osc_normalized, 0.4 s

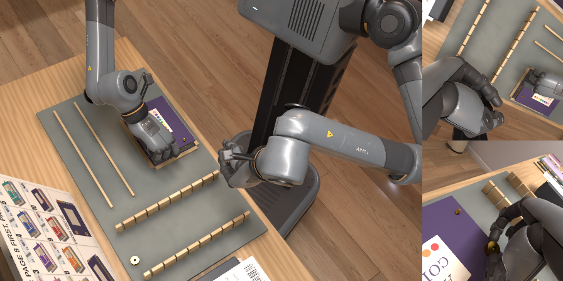R 431 -106 43, 0 2 -100, 1 100 2, 6, tips 15 30 107, 25 59 108, 6 46 64, -14 43 56. L 431 85 258, -50 -79 -36, -34 -20 92, 5, tips 17 -36 124, 24 -58 124, 6 -58 124, -14 -58 121. Camera 903 357 1091, -47 -31 -83, -63 77 6

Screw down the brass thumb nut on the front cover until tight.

[0.005, -0.004, 0.000, 0.015, 0.000, -0.415, 1.00, 0.009, 0.004, -0.003, 0.000, -0.007, -0.001, 0.000, 0.000, 0.000, 0.000, 0.000, 0.000, 0.000, 0.000, 0.000, 0.000, 0.000, 0.000, 0.89, 0.000, 0.000, 0.000, 0.000, 0.000, 0.000, 0.000, 0.000, 0.000, 0.000, 0.000, 0.000]
